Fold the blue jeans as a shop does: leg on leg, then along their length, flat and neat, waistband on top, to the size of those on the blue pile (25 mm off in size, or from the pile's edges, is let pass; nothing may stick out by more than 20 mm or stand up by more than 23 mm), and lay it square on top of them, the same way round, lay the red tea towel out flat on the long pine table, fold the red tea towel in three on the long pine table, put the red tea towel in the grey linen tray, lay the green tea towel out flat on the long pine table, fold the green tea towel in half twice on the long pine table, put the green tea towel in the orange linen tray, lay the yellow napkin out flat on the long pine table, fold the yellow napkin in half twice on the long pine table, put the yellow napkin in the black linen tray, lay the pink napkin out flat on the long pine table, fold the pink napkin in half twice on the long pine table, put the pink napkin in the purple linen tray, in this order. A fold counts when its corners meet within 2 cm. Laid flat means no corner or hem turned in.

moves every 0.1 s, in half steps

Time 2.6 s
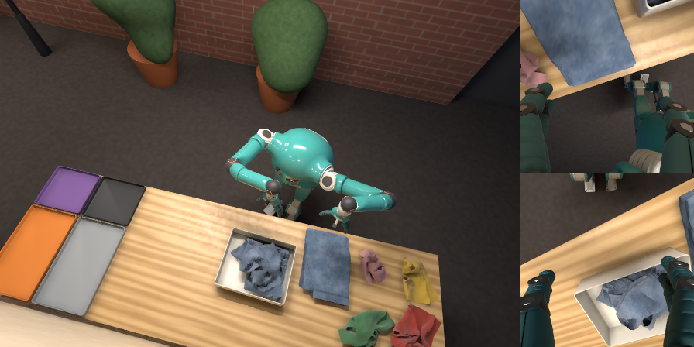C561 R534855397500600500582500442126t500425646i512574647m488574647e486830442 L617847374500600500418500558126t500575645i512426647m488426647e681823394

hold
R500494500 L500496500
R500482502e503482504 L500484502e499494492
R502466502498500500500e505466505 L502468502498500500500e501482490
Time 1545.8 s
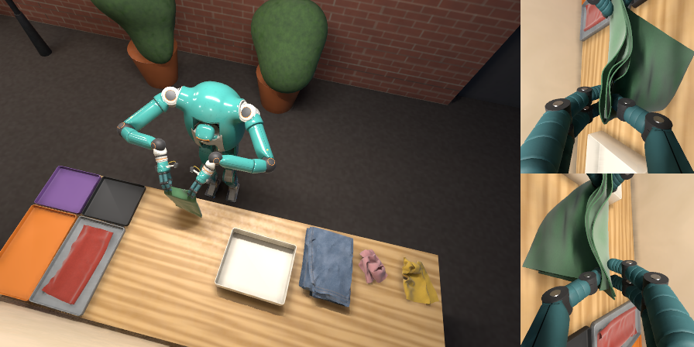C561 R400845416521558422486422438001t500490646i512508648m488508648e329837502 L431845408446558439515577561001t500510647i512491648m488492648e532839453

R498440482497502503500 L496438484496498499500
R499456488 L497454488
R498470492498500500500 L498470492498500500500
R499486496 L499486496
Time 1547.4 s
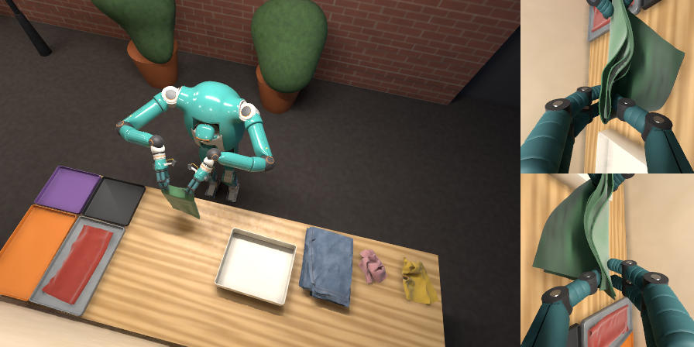C561 R400837414520557421486421440001t500490646i512508648m488508648e330830499 L431836406447557438514579560001t500510647i512491648m488492648e530833451

hold
B501499500
B502497500
B502494500
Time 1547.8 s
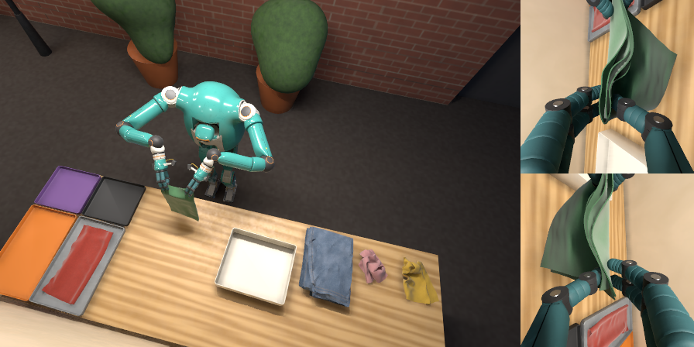C561 R399837413520557421486421440001t500490646i512508648m488508648e330830499 L430836406447557438514579560001t500510647i512491648m488492648e529833451

B503492500
B505490500
B506487500
B506485500
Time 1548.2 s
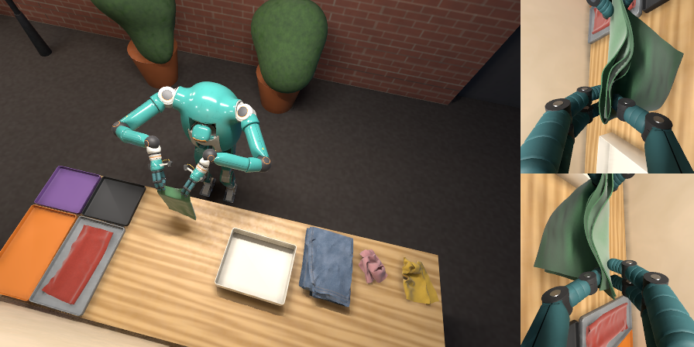C561 R394837412520557421486421440001t500490646i512508648m488508648e325830498 L425836405447557438514579560001t500510647i512491648m488492648e524833450

B507483500
B509481500
B510479500
B510477500
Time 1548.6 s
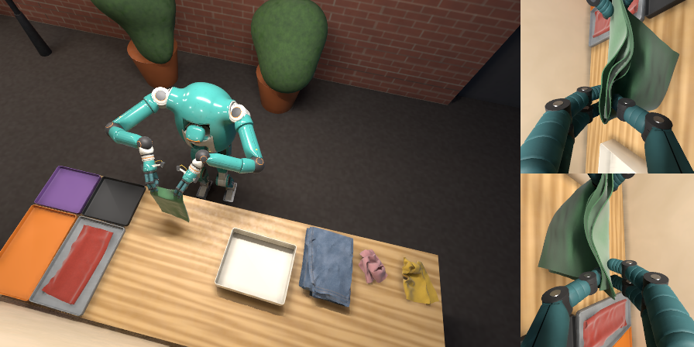C561 R384837411520557421486421440001t500490646i512508648m488508648e316830497 L415836403447557438514579560001t500510647i512491648m488492648e516833448

B511475500
B512473500
B513471500
B513469500
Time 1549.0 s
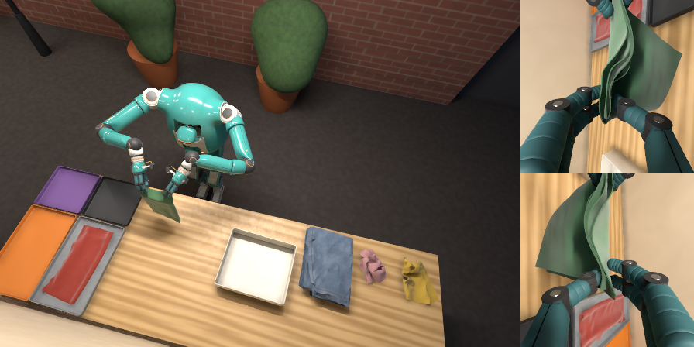C561 R371837408520557421486421440001t500490646i512508648m488508648e304830495 L402836401447557438514579560001t500510647i512491648m488492648e503833446

B514468500
B515467500
B515465500
B516464500
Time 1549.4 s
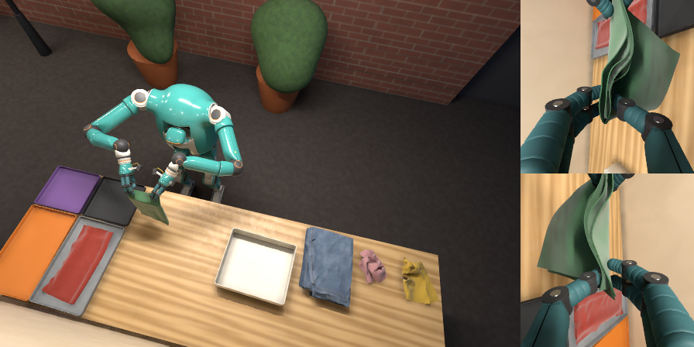C561 R356837406520557421486421440001t500490646i512508648m488508648e288830492 L387836398447557438514579560001t500510647i512491648m488492648e488833443

B516463500
B517462500
B517462500
B517461500
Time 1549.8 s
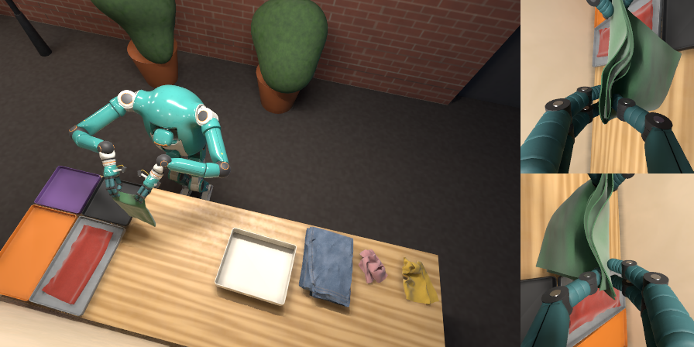C561 R338837402520557421486421440001t500490646i512508648m488508648e271830489 L369836395447557438514579560001t500510647i512491648m488492648e470833440

B517460500
B518460500
B518460500
B518460500
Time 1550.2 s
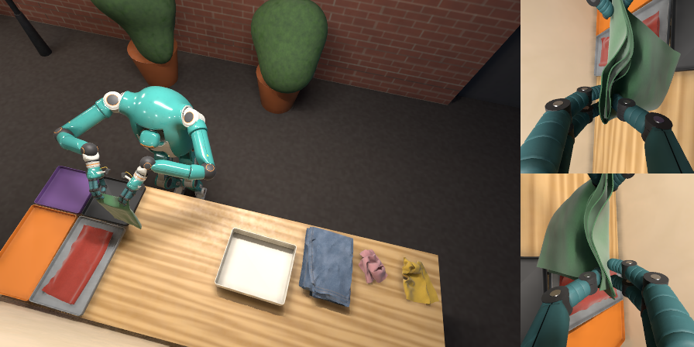C561 R319837399520557421486421440001t500490646i512508648m488508648e252830485 L350836391447557438514579560001t500510647i512491648m488492648e451833436

B518460501
B518460501
B517460500
B517461499
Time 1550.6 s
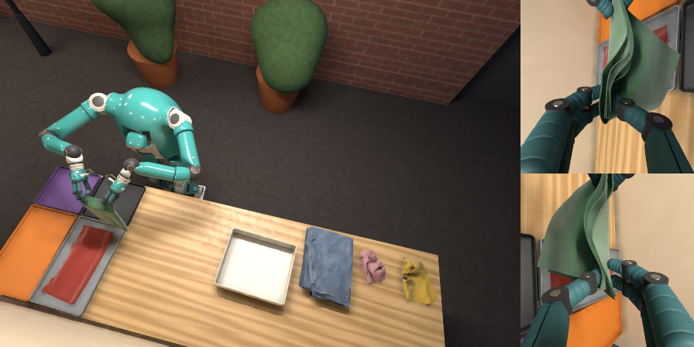C561 R300837395520557421486421440001t500490646i512508648m488508648e233830482 L331836388447557438514579560001t500510647i512491648m488492648e433833433

B517462500
B517462500
B516463500
B516464500
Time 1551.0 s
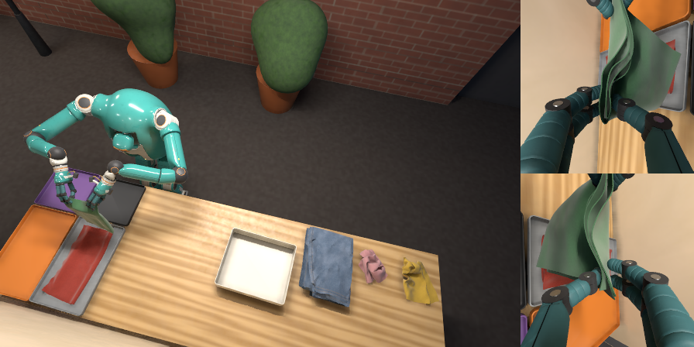C561 R282837392520557421486422440001t500490646i512508648m488508648e215830478 L313836385447557438514579560001t500510647i512491648m488492648e415833430

B515465500
B515467500
B514468500
B513470500
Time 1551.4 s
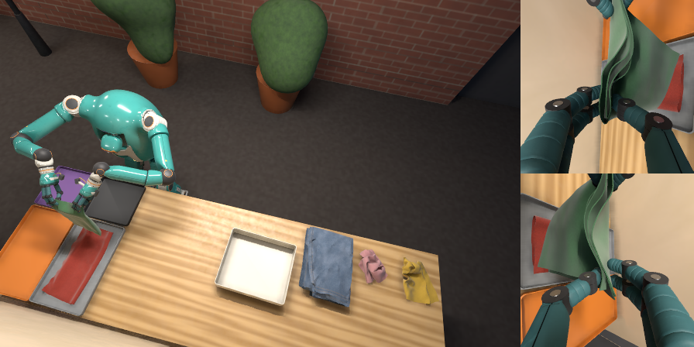C561 R267837389520557421486421440001t500490646i512508648m488508648e199830475 L298836382447557438514579560001t500510647i512491648m488492648e399833427

B513471500
B512473500
B511475500
B510477500
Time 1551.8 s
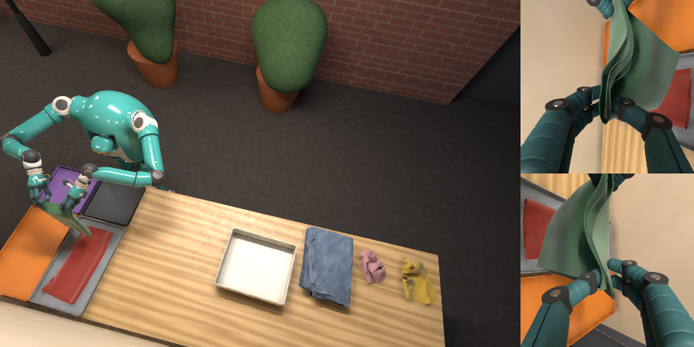C561 R255837387520557421486422440001t500490646i512508648m488508648e187830473 L286836380447557438515579560001t500510647i512491648m488492648e386833425

B510479500
B509481500
B507483500
B506485500
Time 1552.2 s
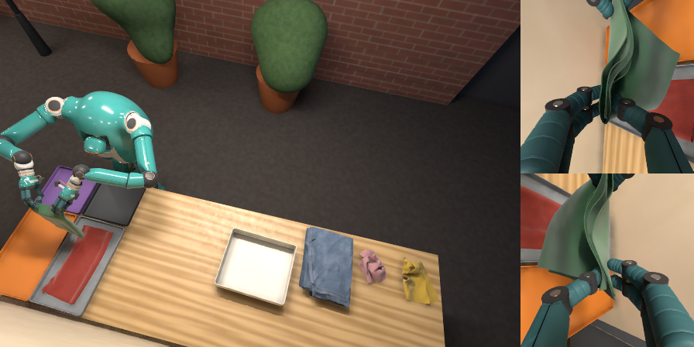C561 R246837385520557421486422440001t500490646i512508648m488508648e178830471 L277836378447557438515579560001t500510647i512491648m488492648e377833423

B506487500
B505489500
B503492500
B502495500
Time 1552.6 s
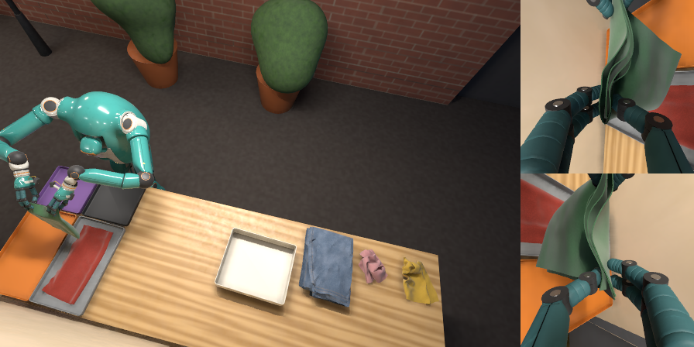C561 R241837385521557421486422440001t500490646i512508648m488508648e172830471 L272836377447558438515579560001t500510647i512491648m488492648e372833422

B501497500
hold
hold
hold
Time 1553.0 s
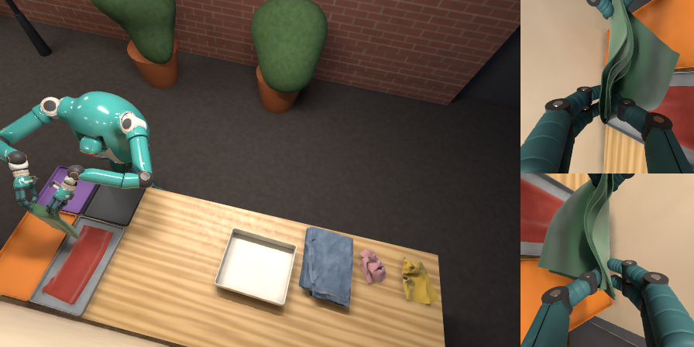C561 R241837385520557421486421440001t500490646i512508648m488508648e172830471 L272836377447557438514579560001t500510647i512491648m488492648e371833422

hold
hold
hold
R500498500 L500498500
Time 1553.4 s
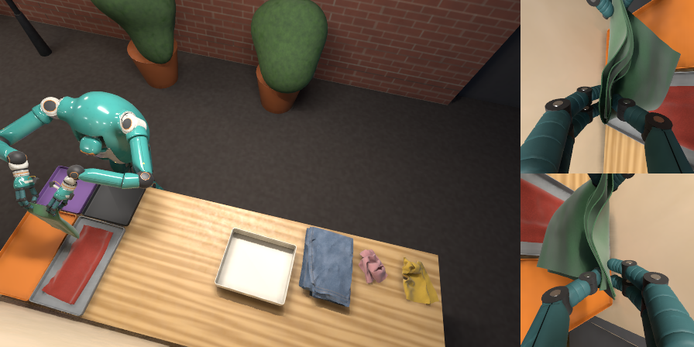C561 R241837385520557421486421440001t500490646i512508648m488508648e172830471 L272836377447557438514579560001t500510647i512491648m488492648e371833422

R500494502 L500494502
R500494502e495504489 Le497504488
R500496500e493514479 L500496500e494514477
R500502500500500500500e493524471 L500502500500500500500e492522469
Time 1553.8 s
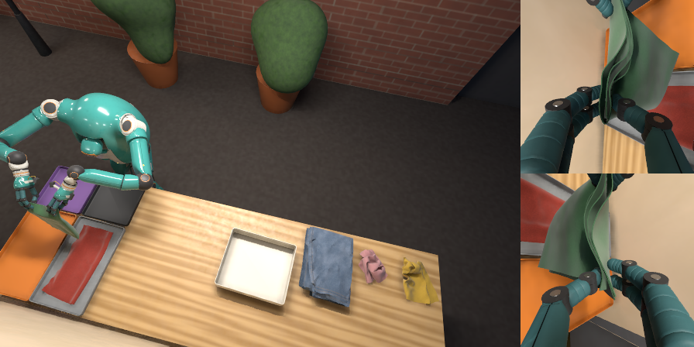C561 R241837385521558421486422439001t500490646i512508648m488508648e171832468 L272836377447558438515578561001t500510647i512491648m488492648e371834420

R500490500e492520469 L500488500e490518467
Re494520468 L500494502e488522468
R500496502e498522467 L500496502e486522468
R500496500e499520471 L500496500e486520475
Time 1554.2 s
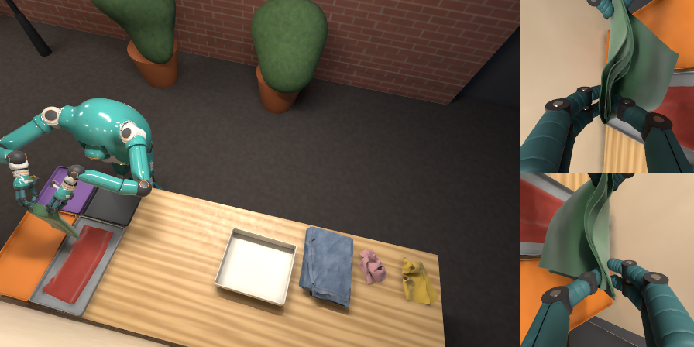C561 R241836385521557421486421440001t500490646i512508648m488508648e170837462 L272836377447557438514579560001t500510647i512491648m488492648e368839413

R500500500e501518477 L500500500e487518481
R500498500500500500500e502514483 L500498500500500500500e490512486
R500502500e501510489 L500502500e494508491
hold
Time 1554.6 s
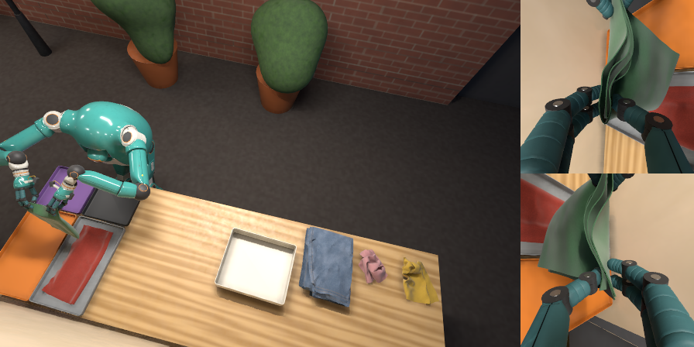C561 R241836385521557421486421440001t500490646i512508648m488508648e170840458 L272836377447557438514579560001t500510647i512491648m488492648e366842410

hold
hold
R500504500
hold
hold
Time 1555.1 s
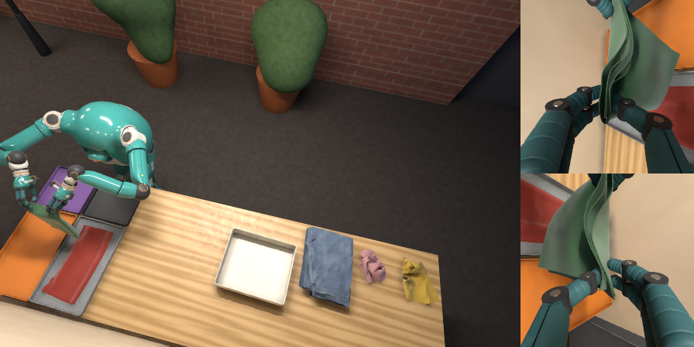C561 R241836385520557421486421440001t500490646i512508648m488508648e170840458 L272836377446557438514579560001t500510647i512491648m488492648e366842410

L500500500
R498502499 L498500499
R490502494 L490500492
R478502487498500500500 L478500487498500500500
R464502480496502501500 L465500482496500501500
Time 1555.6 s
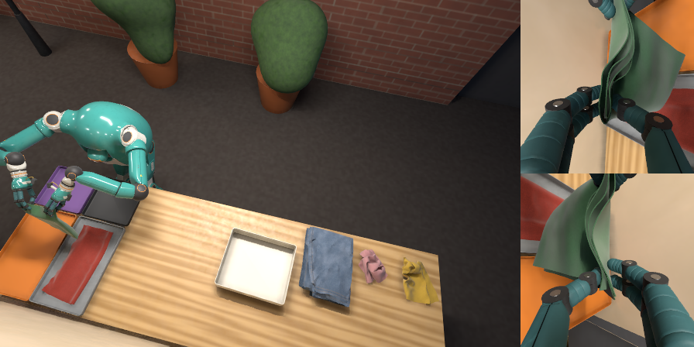C561 R238837383520557420487421440001t500490646i512508648m488508648e169841459 L269835375446557437514579559001t500510647i512491648m488492648e364842409

R452502473496502501500 L455504474496500501500
R443502462495502503500 L442506465494500501500
R436502456495502503500 L436508458494500501500
R433504455494502501500 L435508454494500501500
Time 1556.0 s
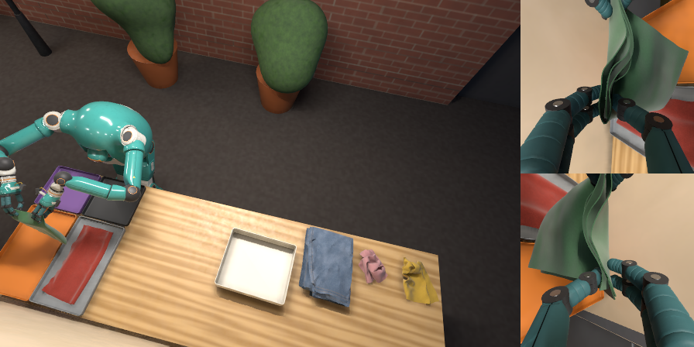C561 R225837375518554418487419443001t500490646i512508648m488508648e165842463 L256837367446554435514581557001t500510647i512491648m488492648e354842407

R433504455492502502500 L439508453492500502500
R435502454493502504500 L439508451492500502500
R437502452495502503500 L439508451492500502500
R437502452494502501500 L441510453492500502500
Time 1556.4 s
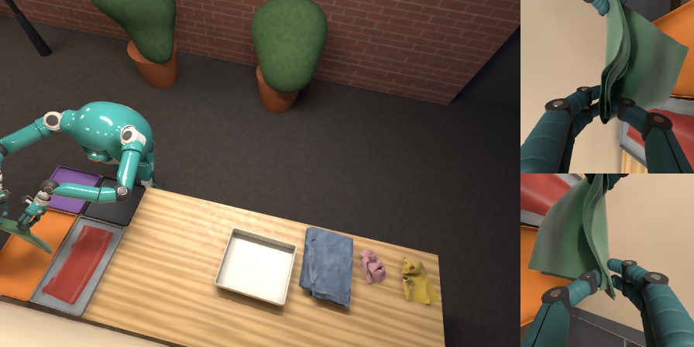C561 R211837364516551416488416447001t500490646i512508648m488508648e163843466 L243838356445550433513584552001t500510647i512491648m488492648e342842406

R437504452493502504500 L443510454492500502500e445506503
R434506448491504504500 L442510450492500502500
R435510444493506504500t500517492i500485493m500485494 L441512444492498502500
R438514441493506504500t500520490i500483492m500483492 L442516438492498502500
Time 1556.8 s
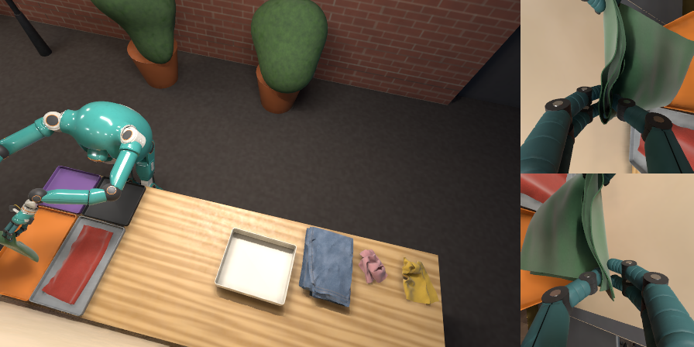C561 R197839352513547413489413452001t500490646i512508648m488509648e163844466 L229841345445546430512587548001t500510647i512491648m488492648e329842407

R443514442491506506500t500522488i500481491m500481491 L445520437490500502500
R448520447491506506500t500525486i500479489m500479489 L451524442490500502500
R455524451493506504500t500527484i500477488m500477488 L458528448492500502500
R466530461495506503500t500528483i500476487m500476487 L467534459495500503500
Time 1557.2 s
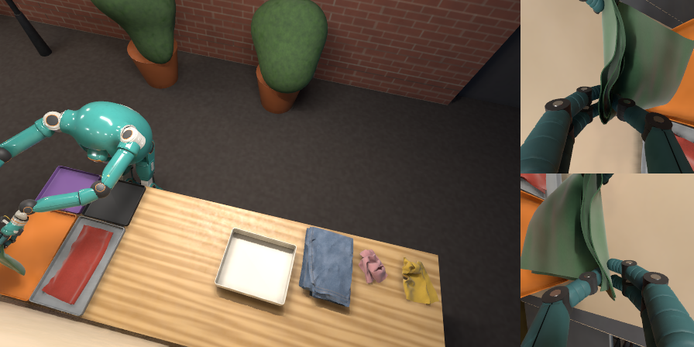C561 R187844341508542410490410457001t500490646i512508648m488509648e167846462 L219846333444541428511590543001t500510647i512491648m488492648e316841410

R476532471495504503500 L478538470495498503500
R487530481e512522491 L489532480496498501500
R495522487498502500500 L497522486
R499512494t500525486i500479489m500479489
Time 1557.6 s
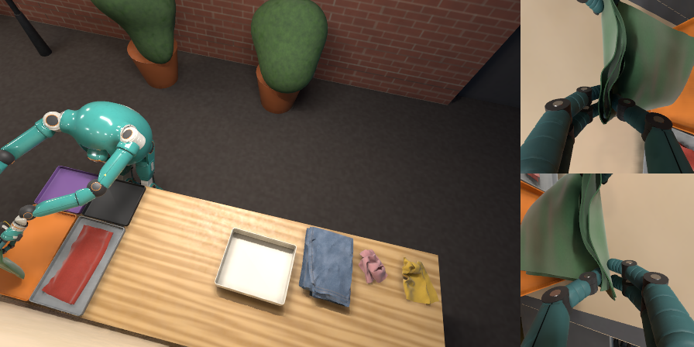C561 R184849337506541409490409459001t500490646i512508648m488508648e169850460 L216852330444539427510591541001t500510647i512491648m488492648e310842413

Rt500519490i500483492m500483492 L501506498
Rt500517492i500485493m500485493
Rt500519490i500483492m500483492
Rt500523488i500481490m500481490
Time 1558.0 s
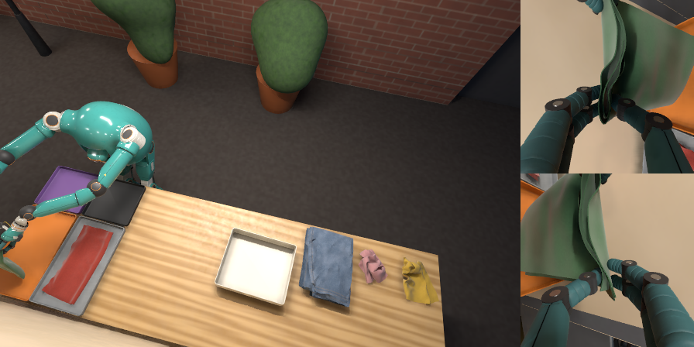C561 R184849337506541409490409459001t500490646i512508648m488509648e169850460 L216852330444539427510591541001t500510647i512491648m488492648e310842413

Rt500525486i500479489m500479489
Rt500527484i500477488m500477488
Rt500528483i500476487m500476487 L502500500
hold
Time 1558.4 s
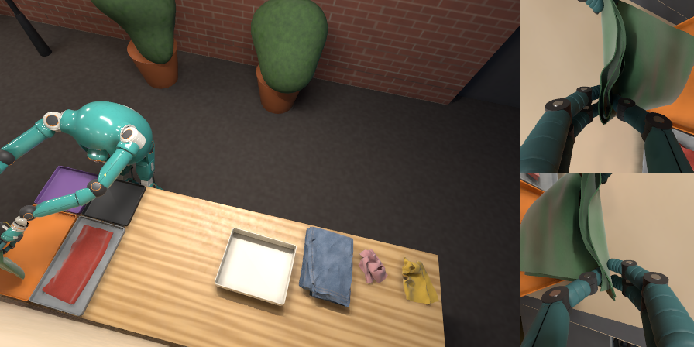C561 R184849337506541409490409459001t500490646i512508648m488508648e169850460 L216852329444539427510591541001t500510647i512491648m488492648e310842413

hold
hold
hold
hold
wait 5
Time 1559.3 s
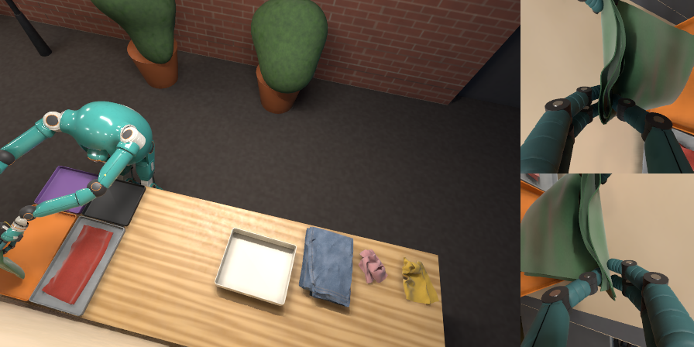C561 R184849337506541409490409459001t500490646i512508648m488508648e169850460 L216852329444539427510591541001t500510647i512491648m488492648e310842413

R499508504 L500506502
R500516508502500501500 L499514506502500500500
R501524514504500501500 L501526512504500499500
R502530518506502499500 L502532518504500499500
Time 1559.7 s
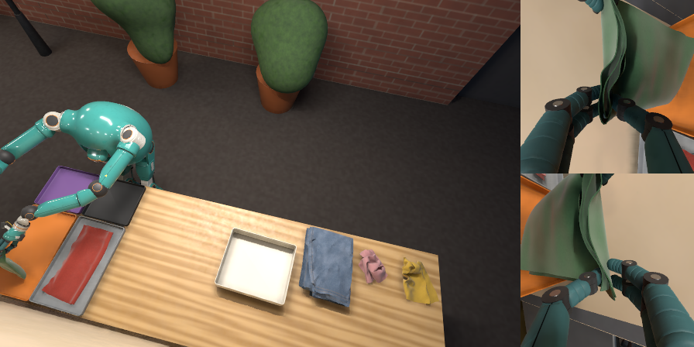C561 R185853339506543410491410457001t500490646i512508648m488508648e168851461 L216856331444541428510590543001t500510647i512491648m488492648e311844413

R505538528507500496500t500526486i500478489m500478489 L505538528508500498500e516532496
R509540535509498496500t500527484i500477488m500477488 L509538535510500498500
R510540539512498497500t500528483i500476487m500476487 L510538539512500497500
R511536538512498497500 L512536540512500497500
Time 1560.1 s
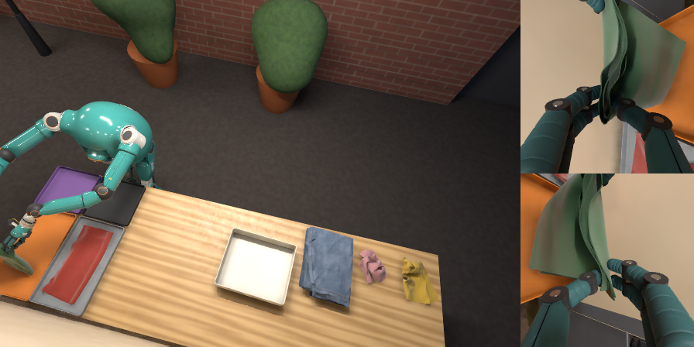C561 R186862346508549413489414451001t500490646i512508648m488508648e165854466 L218864339445547431512586549001t500510647i512491648m488492648e315850412

R510540539511498495500 L512540540512500497500
R508542539511498495500t500526486i500478489m500478489 L511540536510500498500
R508540539510498498500t500527484i500477488m500477488 L509540537510500498500
R507540537508498498500t500528483i500476487 L509540537510500498500
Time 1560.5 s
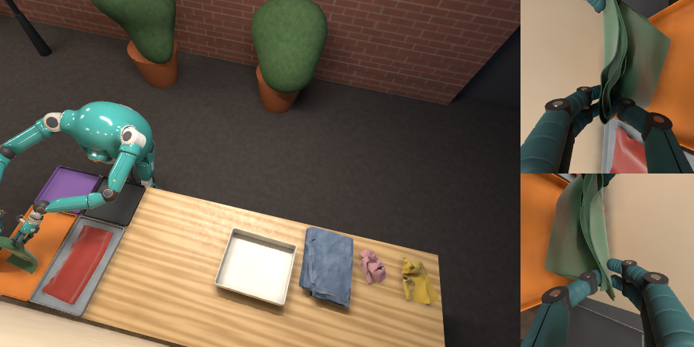C561 R188871355510555417487418444001t500490646i512508648m488508648e161856472 L220873348446553435513582556001t500510647i512491648m488492648e320856411

R508538533508500498500 L508536533507500496500
R507532527508500498500 L507532529507500496500
R505524519506498499500m500476488 L505522521506500499500
R501516512t500523487i500480490m500480490 L503516514504500499500
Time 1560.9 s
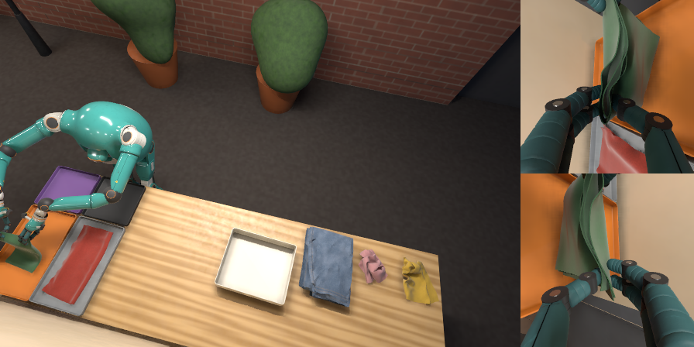C561 R190877360512558420487421441001t500490646i512508648m488508648e159858476 L221879353447557437514579559001t500510647i512491648m488492648e323860412

R499508506502500500500t500518492i500485494m500485494
Rt500515493i500487494m500487494
L500500500
R500500500m500487494
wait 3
R501504504 L501504504502500500500
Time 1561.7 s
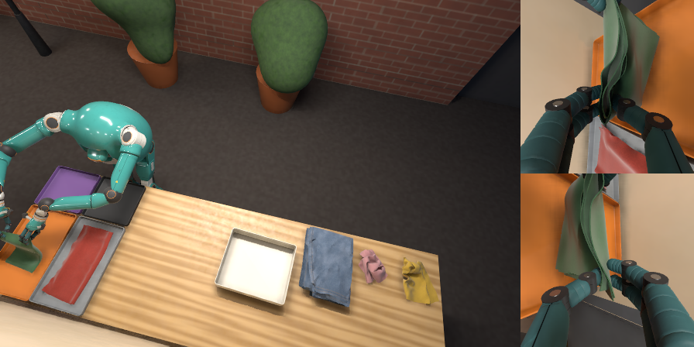C561 R190878361511559420486421440001t500490646i512508648m488508648e159859477 L221880354447557437514579560001t500510647i512491648m488492648e323860412

R502510510501500498500 L502510510
R504518517503500497500 L504518517504500499500e505518505
R508526523506498499500 L506524525506500499500
R507536529508498498500 L506532532508500498500
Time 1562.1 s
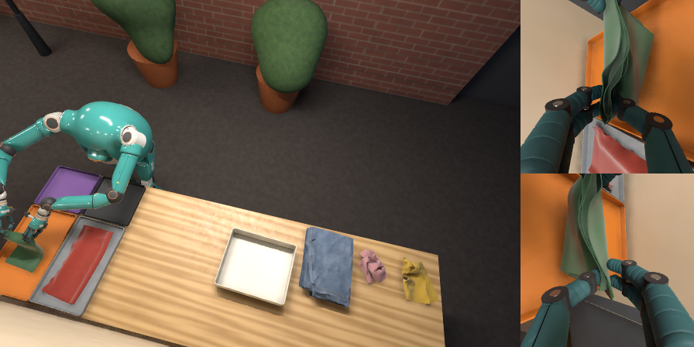C561 R191882364513561421486423438001t500490646i512508648m488508648e158860479 L222884357447559439515577562001t500510647i512491648m488492648e324863413

R506540533507498496500 L506536533508500498500
R506544533507498496500 L509540535508500498500
R506544533509498496500 L509540535508500498500
R507542535509498496500 L508540533510500498500
